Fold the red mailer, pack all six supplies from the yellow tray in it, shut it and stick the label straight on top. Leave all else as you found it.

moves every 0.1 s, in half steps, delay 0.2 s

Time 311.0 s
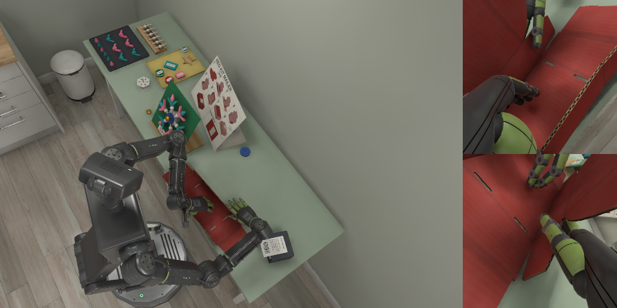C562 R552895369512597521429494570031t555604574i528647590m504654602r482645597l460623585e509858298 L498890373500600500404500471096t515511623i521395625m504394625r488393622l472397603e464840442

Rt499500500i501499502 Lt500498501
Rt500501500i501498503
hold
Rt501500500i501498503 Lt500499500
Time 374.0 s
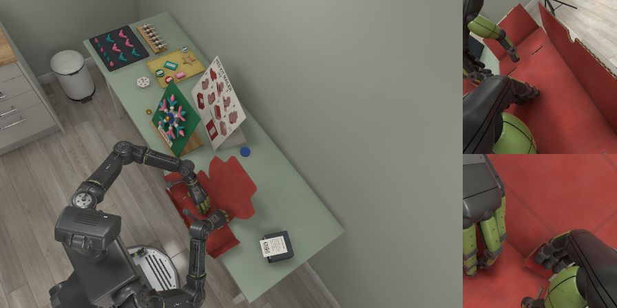C562 R517886363508599507570489571048t515515625i521578626m503578626r488579622l472581609e495884280 L493895386502600498445502583096t516510623i521395625m504393626r488393622l472397603e409844427

Lm498507501
Ri500501499
hold
hold
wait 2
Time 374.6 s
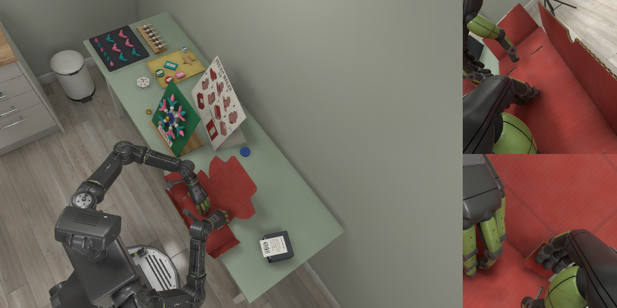C562 R517886363508599507570489571048t515515625i521578625m503578626r488579622l472581609e495884280 L493895386501600499445502583096t516509623i521395625m504393625r488393622l472397603e409844426

Lt500499501
Lm499507503
Ri500501501
Lt499499500
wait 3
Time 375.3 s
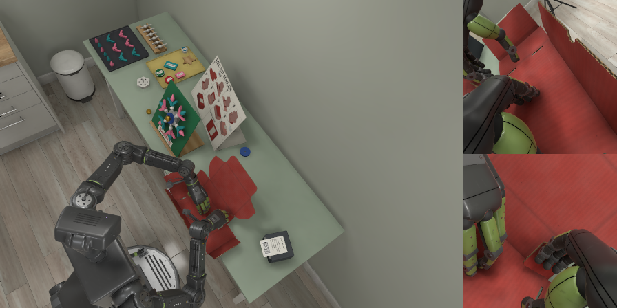C562 R517886363508599508570489571048t515515625i521579626m503578626r488579622l472581609e495884280 L493895386501600499444502583096t516508623i521395625m504393625r488393622l472397603e409844427

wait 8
Ri501500499 Lm498507502
hold
hold
hold
hold
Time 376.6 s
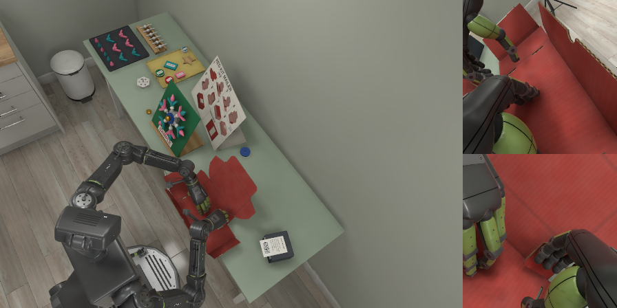C562 R517886363508599507570489571048t515515625i522578625m503578626r488579622l472581609e495884280 L493895386502600498444502583096t516509623i521395625m504394625r488393622l472397603e409844426

Ri500501501
Ri499501501
hold
hold
Lm499507501
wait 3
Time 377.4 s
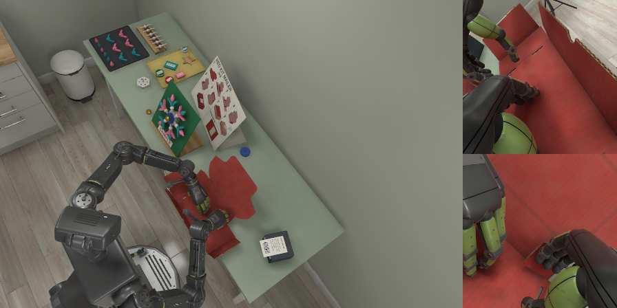C562 R517886363508599508570489571048t515515625i521579626m503578626r488579622l472581609e495884280 L493895386502600498445502583096t516509623i521395625m504394625r488393622l472397603e409844427

Lm499507502
hold
Lm499507503
hold
Ri501500500
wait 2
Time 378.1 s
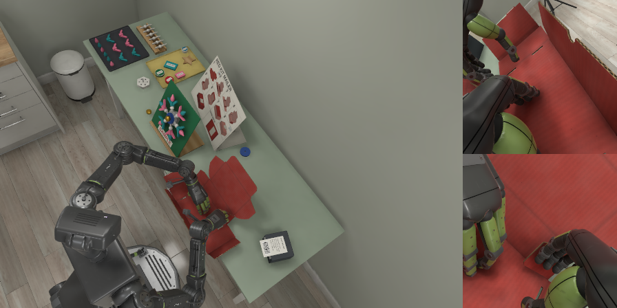C562 R517886363508599508570489571048t515515625i521579626m503578626r488579622l472581609e495884280 L493895386501600499444502583096t516509623i521395625m504393625r488393622l472397603e409844426

Ri500500499
hold
hold
hold
hold
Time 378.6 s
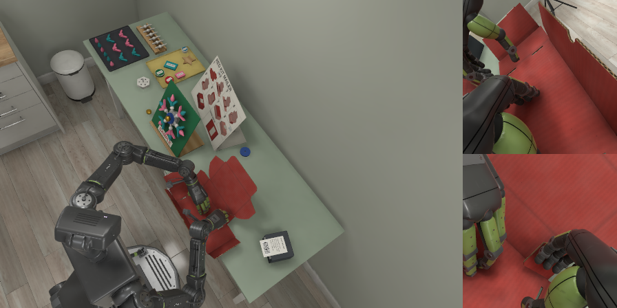C562 R517886363508599507570489571048t515515625i521578625m503578626r488579622l472581609e495884280 L493895386501600499444502583096t516509623i521395625m504393625r488393622l472397603e409844427

Ri500501501
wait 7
Ri499501500
hold
hold
Ri500501500
hold
hold
Ri501501500
hold
hold
hold
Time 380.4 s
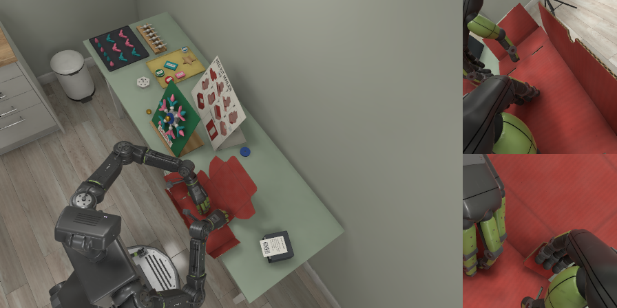C562 R517886363508599507570489571048t515515625i521578625m503578626r488579622l472581609e495884280 L493895386501600499444502583096t516509623i521395625m504393625r488393622l472397603e409844427

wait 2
R504498502
R508498504
R507494500
R503490490
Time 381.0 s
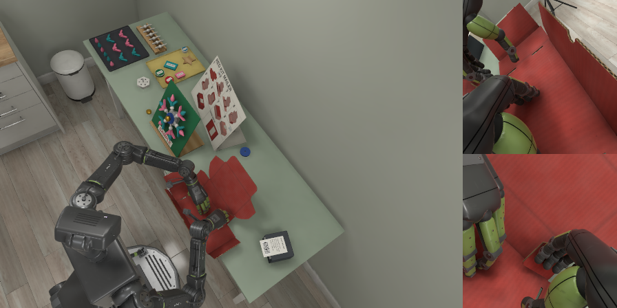C562 R518886364507599507570489571048t515515625i521579625m503578626r488579622l472581609e495884280 L493895386501600499444502583096t515509623i521395625m504393625r488393622l472397603e409844427

R498484477
R495480465
R494478460i499500500
R492476461502500499500t500498500i500501500m501501500r500501500l500502500
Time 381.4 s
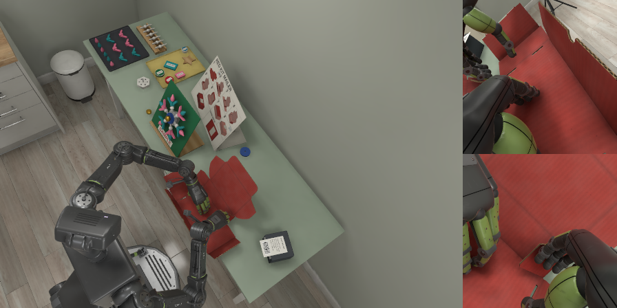C562 R518884361508599508570489571048t515515625i521579625m503578626r488579622l472581609e496883279 L493895386501600498444502583096t516509623i521395625m504393625r488393622l472397603e409844427

R494474457502502496500
R496472453505502494500t500497500i500503500m500503500r500503500l500503500
R496468453507502493500
R493468456507502493500t500495500i500505500m500505500r500505500l500504500
